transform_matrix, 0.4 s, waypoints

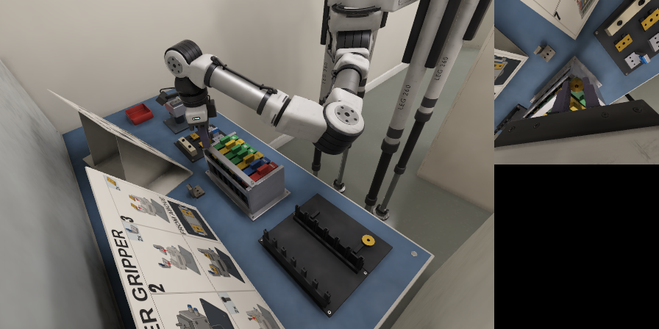R 726 -103 131, 2 -1 -100, -53 -85 0, 24. Base. Camera 940 423 535, -39 -62 -68, -77 62 -12
matrix: 0.848 -0.530 0.016 0.726 -0.530 -0.848 -0.011 -0.103 0.019 0.001 -1.000 0.131; gripper: 0.024
base: 0.000 0.000 0.000

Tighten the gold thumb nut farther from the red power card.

matrix: 0.850 -0.527 0.018 0.726 -0.527 -0.850 -0.008 -0.103 0.019 -0.003 -1.000 0.131; gripper: 0.038
base: -0.001 0.000 0.000
